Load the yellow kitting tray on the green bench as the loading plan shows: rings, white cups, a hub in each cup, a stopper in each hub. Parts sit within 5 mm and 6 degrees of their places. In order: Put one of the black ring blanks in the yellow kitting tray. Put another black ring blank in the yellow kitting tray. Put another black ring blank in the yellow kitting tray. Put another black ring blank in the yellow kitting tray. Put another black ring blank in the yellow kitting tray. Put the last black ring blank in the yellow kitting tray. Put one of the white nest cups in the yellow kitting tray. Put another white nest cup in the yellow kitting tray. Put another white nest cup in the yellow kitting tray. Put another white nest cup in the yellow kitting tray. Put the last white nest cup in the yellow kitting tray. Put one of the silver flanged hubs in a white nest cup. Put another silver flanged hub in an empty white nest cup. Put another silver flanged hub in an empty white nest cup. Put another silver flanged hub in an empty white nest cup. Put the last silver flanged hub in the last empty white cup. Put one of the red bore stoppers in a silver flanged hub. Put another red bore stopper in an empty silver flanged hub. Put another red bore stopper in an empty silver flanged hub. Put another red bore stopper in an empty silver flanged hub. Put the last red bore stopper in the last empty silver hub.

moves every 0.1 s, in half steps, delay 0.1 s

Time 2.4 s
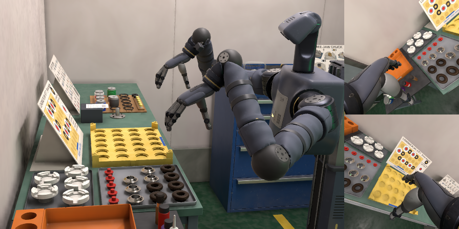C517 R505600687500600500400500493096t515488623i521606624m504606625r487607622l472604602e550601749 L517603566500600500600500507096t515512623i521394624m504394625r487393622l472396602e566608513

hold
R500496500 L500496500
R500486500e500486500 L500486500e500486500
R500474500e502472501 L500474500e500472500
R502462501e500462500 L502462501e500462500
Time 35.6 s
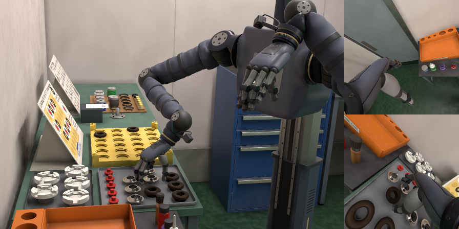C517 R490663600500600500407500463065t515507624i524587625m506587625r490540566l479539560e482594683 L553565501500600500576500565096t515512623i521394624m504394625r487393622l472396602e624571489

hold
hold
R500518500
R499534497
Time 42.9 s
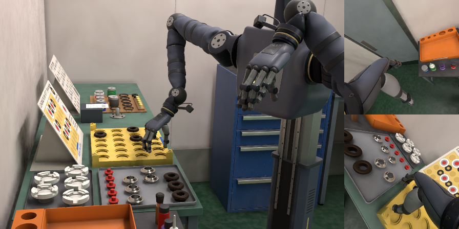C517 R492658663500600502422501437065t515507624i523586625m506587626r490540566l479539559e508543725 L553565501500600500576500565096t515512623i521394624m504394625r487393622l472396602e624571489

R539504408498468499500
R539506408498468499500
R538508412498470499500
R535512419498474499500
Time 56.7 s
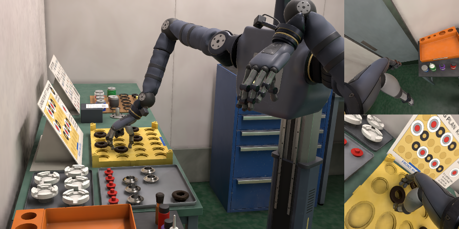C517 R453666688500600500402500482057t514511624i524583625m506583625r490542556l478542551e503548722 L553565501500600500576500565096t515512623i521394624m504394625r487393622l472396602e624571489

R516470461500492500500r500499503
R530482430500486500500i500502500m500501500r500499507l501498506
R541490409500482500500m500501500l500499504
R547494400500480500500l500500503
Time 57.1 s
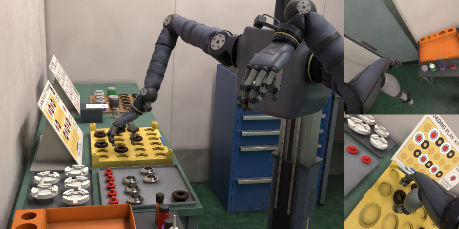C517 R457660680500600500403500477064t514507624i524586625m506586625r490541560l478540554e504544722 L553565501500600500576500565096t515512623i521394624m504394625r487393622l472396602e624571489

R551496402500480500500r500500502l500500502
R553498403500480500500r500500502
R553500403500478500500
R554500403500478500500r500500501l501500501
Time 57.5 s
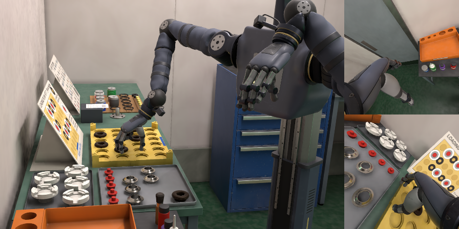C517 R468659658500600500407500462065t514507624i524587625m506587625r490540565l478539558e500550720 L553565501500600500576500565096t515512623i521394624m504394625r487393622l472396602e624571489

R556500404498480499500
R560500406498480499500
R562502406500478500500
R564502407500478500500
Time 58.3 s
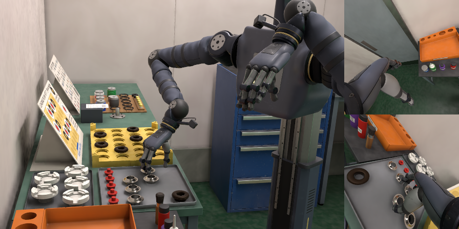C517 R494660617500600500424500435065t514507624i524587625m506587625r490540566l479539559e489581705 L553565501500600500576500565096t515512623i521394624m504394625r487393622l472396602e624571489

R567508419500480500500
R562510428500482500500
R552512441498486499500e500550437
R539514457498488499500
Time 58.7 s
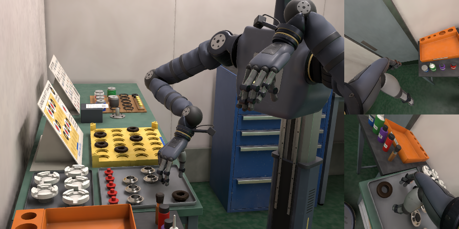C517 R509661599500600501434500425065t514507624i524587625m506587625r490540566l479539559e488598689 L553565501500600500576500565096t515512623i521394624m504394625r487393622l472396602e624571489

R520510478
hold
hold
hold
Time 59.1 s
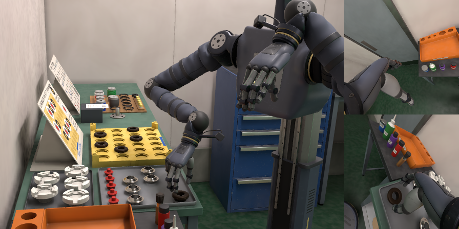C517 R514663593500600500438500421065t514507624i524587625m506587625r490540566l479539559e488603682 L553565501500600500576500565096t515512623i521394624m504394625r487393622l472396602e624571489

hold
hold
R500516500
R500534500
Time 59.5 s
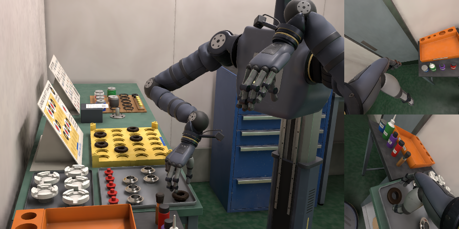C517 R514664593500600500438500421065t514507624i524587625m506587625r490540566l479539559e488603683 L553565501500600500576500565096t515512623i521394624m504394625r487393622l472396602e624571489

R502536501
R500528500t501504500i500496500m500496500
R500518500t501512500i500488500m500488500
hold
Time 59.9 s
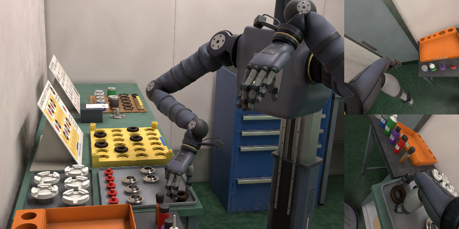C517 R514671594500600500438500421060t515509624i524585626m506584625r490540566l479539559e490605683 L553565501500600500576500565096t515512623i521394624m504394625r487393622l472396602e624571489

R500502500t500503500i499500500m500499500
Rt500508499i499500500m500498499r500500498l500500499
Rt501515498i499497499m500496498r500500497l500500497
Ri499495499m500494498
Rt501515498i499492499m500491498r500500497l501500498
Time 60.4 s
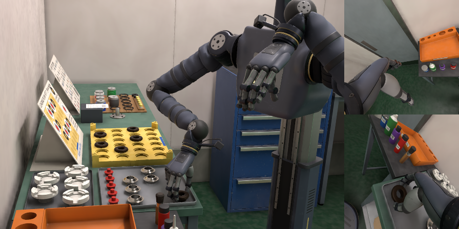C517 R514671594500600500438500421053t515513624i524581626m506582625r490540564l479539558e490606683 L553565501500600500576500565096t515512623i521394624m504394625r487393622l472396602e624571489

R500498500r500500497l501501498
R497486501l500501498
R492472510500502500500m500491499r500500497l500500498
R473470530500508500500t500515498l500500498
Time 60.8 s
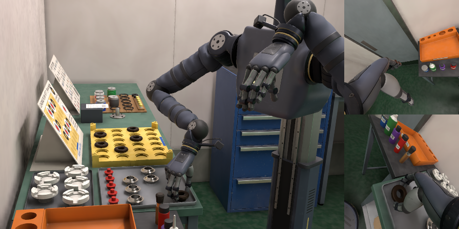C517 R514670594500600500438500421052t515514624i524581625m506581625r491540561l479540555e490605683 L553565501500600500576500565096t515512623i521394624m504394625r487393622l472396602e624571489

R454478555500514500500r500501497l500501498e490448552
R442484574500518500500
R436484582500520500500
R437486587500520500500r499501499l500501499
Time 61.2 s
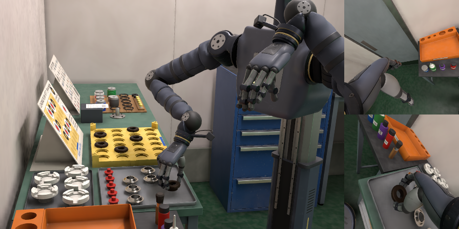C517 R505665604500600500431500428052t515514624i524581625m506581625r491541557l479541552e488595693 L553565501500600500576500565096t515512623i521394624m504394625r487393622l472396602e624571489

R440488588500520500500
R445490592500520500500
R447490593500522500500r500501499
R451492594502522501500
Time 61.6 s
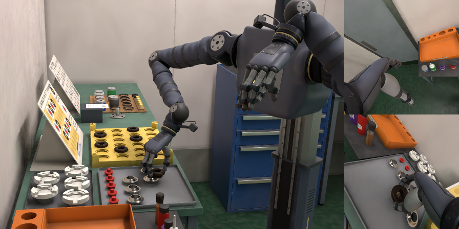C517 R492663624500600500421500439052t515514624i524581625m506581625r490542557l478542551e491577709 L553565501500600500576500565096t515512623i521394624m504394625r487393622l472396602e624571489

R456492599502520501500
R459492600500520500500
R463492602500522500500
R469492602500522500500
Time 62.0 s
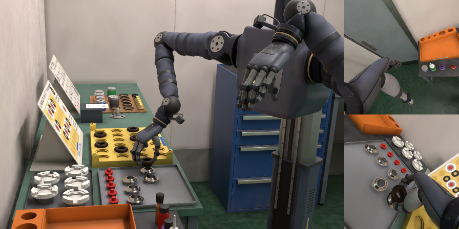C517 R481661645500600500412500452052t515514624i524581625m506581625r490543556l478542551e496559717 L553565501500600500576500565096t515512623i521394624m504394625r487393622l472396602e624571489

R473494603500522500500
R476494607502522501500e530446516
R481496606502520501500e529454514
R485496600500520500500
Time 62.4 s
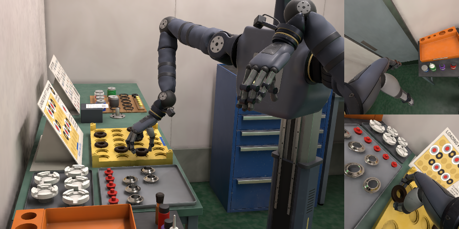C517 R475660669500600500405500468052t515514624i524581625m506581625r490543556l478542551e502545721 L553565501500600500576500565096t515512623i521394624m504394625r487393622l472396602e624571489

R490500593500518500500
R493504575502514501500
R497508555502510501500
R497504529500506500500
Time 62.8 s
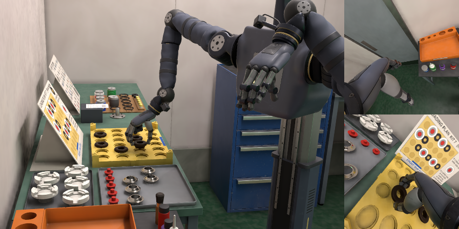C517 R473661688500600500402500480052t515514624i524580625m506581625r490543556l478542551e506539723 L553565501500600500576500565096t515512623i521394624m504394625r487393622l472396602e624571489

R498500510
hold
R503498499
R503500499t499515498i500493500
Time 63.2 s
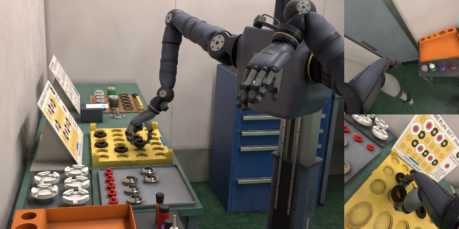C517 R472662692500600500401500483052t515514624i524580625m506581625r490543556l478542551e507539723 L553565501500600500576500565096t515512623i521394624m504394625r487393622l472396602e624571489

R501510498
R499520497
R499522497
R500518500
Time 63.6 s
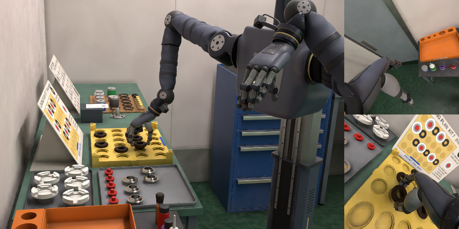C517 R473664692500600500401500483052t514514624i524580626m506581626r490543556l478542551e505541723 L553565501500600500576500565096t515512623i521394624m504394625r487393622l472396602e624571489

R502512501
R501510498t501511499i500495500m500493499
R500504500t500504500i500498500m500498500
R500496500t500499500i500501500m500501500
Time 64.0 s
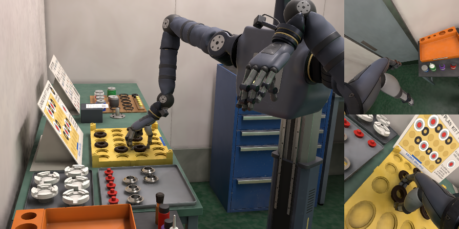C517 R473668692500600500401500483052t514514624i524580626m506581626r490543556l478542551e504545722 L553565501500600500576500565096t515512623i521394624m504394625r487393622l472396602e624571489

R500492500t500498500i500502500m500502500
R500486500t500497500i500504500m500503500
R502474501t500496500i500505500m500504500
R500466494m500502500r500500503l501498503
